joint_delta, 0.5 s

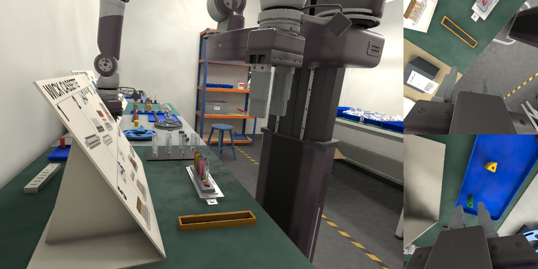R joints 21 58 31 83 0 7 -29, 400 -318 70, 0 0 -100, 14 -99 0, 27. L joints 1 -1 59 118 -1 4 -85, 267 191 232, 0 0 -100, -100 -8 0, 50. Torso joints 886. Base. Camera 607 459 284, -58 -78 -24, -81 58 6

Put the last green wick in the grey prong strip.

R497539500470500491513496 B500500500
